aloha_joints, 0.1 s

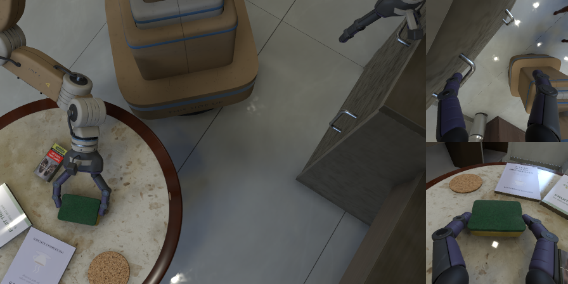R joints 46 35 -67 92 40 -65 139, 600 -332 545, 81 -32 -50, -37 -93 0, 91, tips 0 -54 146, 0 53 146. L joints -15 139 29 106 -68 39 -132, 396 397 765, 0 0 -100, 0 -100 0, 126, tips 0 75 146, 0 -74 147. Torso joints 192. Camera 759 -36 1582, -23 5 -97, 20 98 0
[-0.257, 2.433, 0.512, 1.854, -1.191, 0.674, -2.299, 1.00, 0.000, 0.075, 0.146, 0.000, -0.074, 0.147, 0.799, 0.604, -1.168, 1.613, 0.700, -1.134, 2.426, 0.72, 0.000, -0.054, 0.146, 0.000, 0.053, 0.146, 0.192]

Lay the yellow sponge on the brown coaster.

[-0.259, 2.435, 0.512, 1.853, -1.191, 0.674, -2.300, 1.00, 0.000, 0.075, 0.146, 0.000, -0.074, 0.147, 0.790, 0.600, -1.146, 1.598, 0.670, -1.115, 2.438, 0.56, 0.000, -0.050, 0.146, 0.000, 0.047, 0.146, 0.192]
